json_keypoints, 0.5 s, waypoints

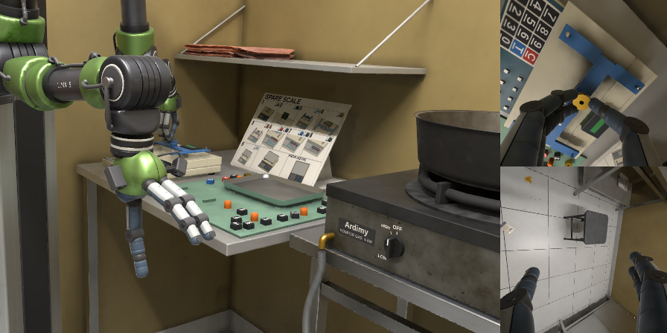R 335 -397 148, 48 -34 -81, 66 -47 59, 126, tips 0 -75 146, 12 74 147, -12 74 147. L 62 731 113, 0 0 -100, 25 97 0, 14, tips 0 15 145, 12 -17 146, -12 -16 146. Base. Camera 498 -1076 423, -8 97 -21, 99 9 5
{"right": {"points": [277.9, -356.9, 245.4, 286.9, -363.1, 105.4, 383.7, -431.5, 190.9], "thumb": [0.0, -74.9, 145.6], "index": [11.5, 73.7, 146.7], "middle": [-11.5, 73.7, 146.7]}, "left": {"points": [61.4, 730.5, 233.3, 65.9, 747.5, 113.4, 57.3, 714.2, 113.3], "thumb": [0.0, 15.5, 144.7], "index": [11.5, -16.6, 146.3], "middle": [-11.5, -15.5, 145.9]}, "base": [0.0, 0.0, 0.000]}

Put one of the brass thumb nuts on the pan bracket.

{"right": {"points": [277.9, -357.4, 245.3, 287.0, -363.6, 105.2, 383.7, -432.0, 190.7], "thumb": [0.0, -74.8, 145.6], "index": [11.5, 73.6, 146.8], "middle": [-11.5, 73.6, 146.8]}, "left": {"points": [62.4, 730.3, 222.6, 65.1, 740.3, 102.6, 60.1, 720.9, 102.6], "thumb": [0.0, 7.4, 142.6], "index": [11.5, -8.2, 143.5], "middle": [-11.5, -8.6, 143.9]}, "base": [0.0, -0.1, 0.000]}
